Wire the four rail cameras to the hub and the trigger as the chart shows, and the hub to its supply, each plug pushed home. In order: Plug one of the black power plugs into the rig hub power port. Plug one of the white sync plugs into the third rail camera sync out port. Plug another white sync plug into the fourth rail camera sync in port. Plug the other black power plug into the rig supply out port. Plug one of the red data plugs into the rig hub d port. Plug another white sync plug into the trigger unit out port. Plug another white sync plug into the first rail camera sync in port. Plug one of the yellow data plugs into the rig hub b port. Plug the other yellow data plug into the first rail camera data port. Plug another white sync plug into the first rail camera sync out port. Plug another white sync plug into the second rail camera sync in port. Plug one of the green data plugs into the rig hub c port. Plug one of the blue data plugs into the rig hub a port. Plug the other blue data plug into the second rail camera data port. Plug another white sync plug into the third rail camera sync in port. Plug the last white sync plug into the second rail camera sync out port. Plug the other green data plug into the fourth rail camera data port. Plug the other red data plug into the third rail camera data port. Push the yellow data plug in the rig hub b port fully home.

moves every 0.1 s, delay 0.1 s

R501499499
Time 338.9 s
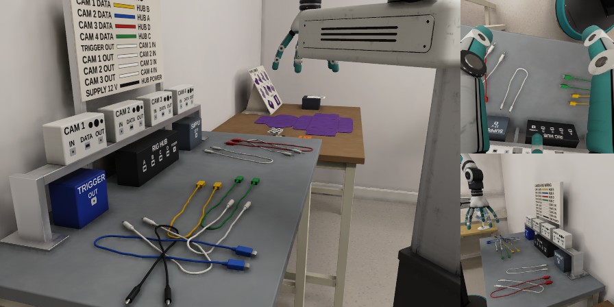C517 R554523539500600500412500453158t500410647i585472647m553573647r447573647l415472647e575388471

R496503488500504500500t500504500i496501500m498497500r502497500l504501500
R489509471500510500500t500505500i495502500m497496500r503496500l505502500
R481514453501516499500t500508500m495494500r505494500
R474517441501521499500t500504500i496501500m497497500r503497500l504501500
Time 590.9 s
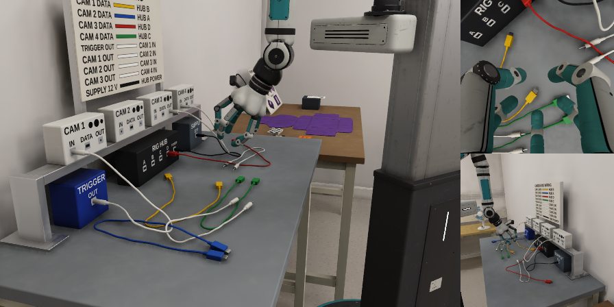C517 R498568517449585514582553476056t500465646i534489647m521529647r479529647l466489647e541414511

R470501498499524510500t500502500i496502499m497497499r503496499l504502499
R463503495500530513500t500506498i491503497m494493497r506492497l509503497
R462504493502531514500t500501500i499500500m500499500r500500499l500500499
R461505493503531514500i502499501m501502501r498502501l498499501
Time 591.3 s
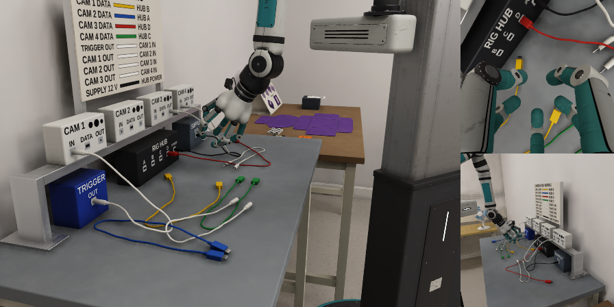C517 R485569516445577532560563451046t500468646i529491645m518525645r482524645l472491645e539419505

R461506492504530514500
R461507492506529514500r499502501l498499501
R464513495506525511500
R469524502504519507500
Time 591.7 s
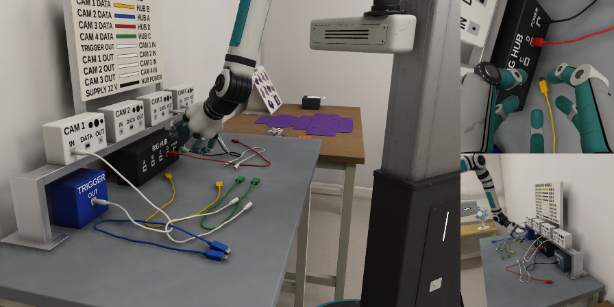C517 R467572514451564560521575437052t500466646i532490647m520528647r480527647l468490647e535436494

R476529508503512505500
R485523509
R493514505500501501500
R498508502
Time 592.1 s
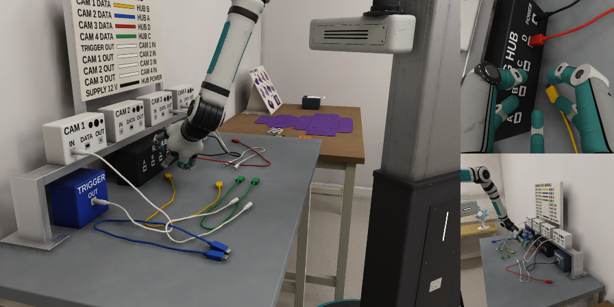C517 R458583517458559569507578438052t500466646i532490647m520528647r480528647l468489647e531456493

R500505501500500500500
hold
hold
hold
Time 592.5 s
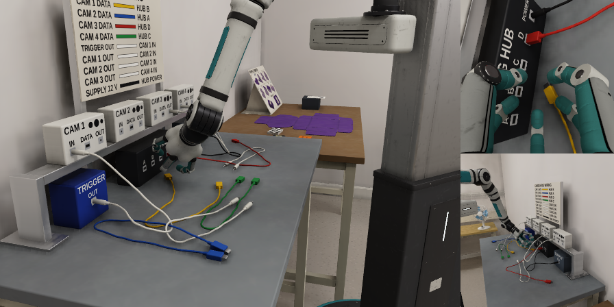C517 R458585517459559569507578438052t500466646i532490647m520528647r480528647l468489647e530459493

R496507507
R491516513
R492521513
R495518507t500501500i498501500m499498500r501498500l502501500
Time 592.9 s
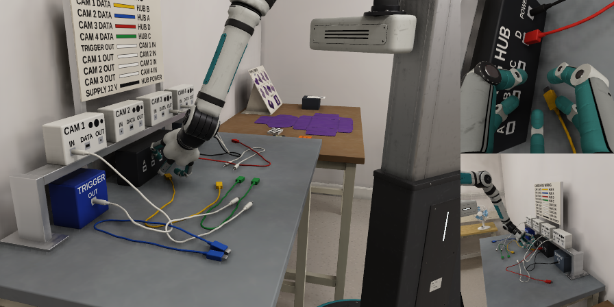C517 R455589520459559569507578438052t500466646i532490647m520528647r480528647l468489647e529463495

R499514502i498501499m499498499r501498499
R501510500t500504499i493502498m497496498r504494498l506502498
R501510499t500506498i490503496m495498498r506492496l509503496
R501509499500501501500t500505499i493502498m498503501r504494498l507502498
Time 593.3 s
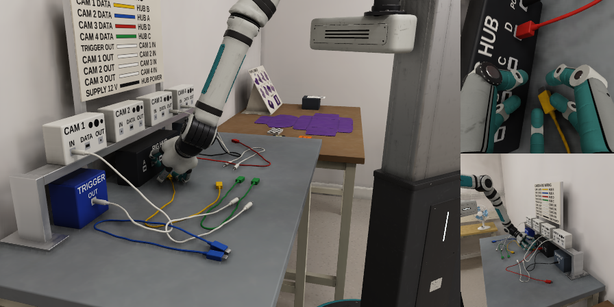C517 R455594520459559569508578438040t500469646i528491646m516515643r482524646l471491646e529469496

R500508499t500504499i494502498m498505502r504495498l506502498
R500507499i498500500m500509504r501499500l502500500
R501507500t500503499i497501499m498509503r502497499l503501499
R501506501i497501499m498510504l503501499
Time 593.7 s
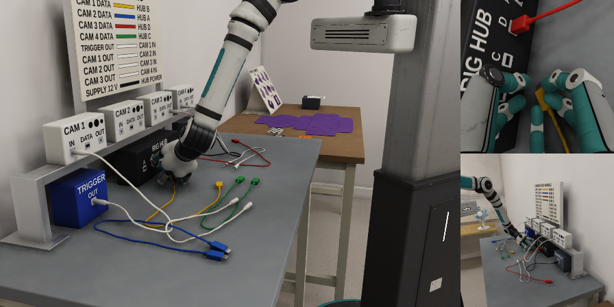C517 R455596519460560569507578437028t500473645i521493644m514506639r486519644l478493644e529472496

R501506501t500503499i497501499r503497499l503501499
R500506501t500502500i497501500m498511505l503501500
R500504501t500502500m498511505l502501500
R500501501501500502500t500502500i497502499m498511505l502501500
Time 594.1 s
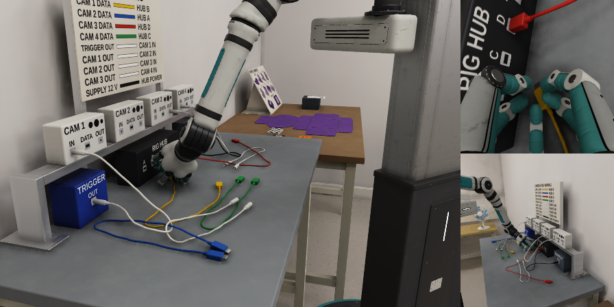C517 R455597519460560569508577437023t500476644i520493644m513504639r486516643l481494643e529472496

R499498501t500502500i496502499m497510505r503498500l502501500
R500497502t500502500m497510504r504498499
R501497502m497508504r504497499l502500500
Rt500502500i497502499m497507503r505496498l502501500
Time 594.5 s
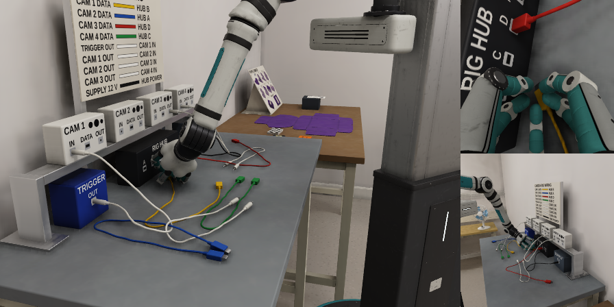C517 R454596519459560569507578437023t500479644i517494644m512507640r486517645l483495643e529471496

Rm497505502r505495498
Rt500502500i497502499r506495498l502501500
Rm496504501l502500499
Rt500502500i497502499r506496497l502500499
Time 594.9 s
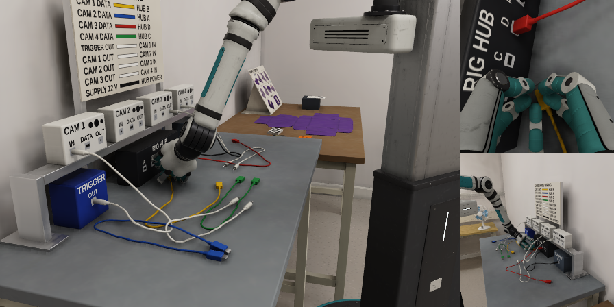C517 R454596519459559569507578438021t500481644i515494643m513508641r486515645l485495643e529471496

R506500496m495503501r506496497
R513499490501500499500r506496497
R518500485502500496500t500501500i497502499r506497498l501501500
R520501484503500492500l502501500
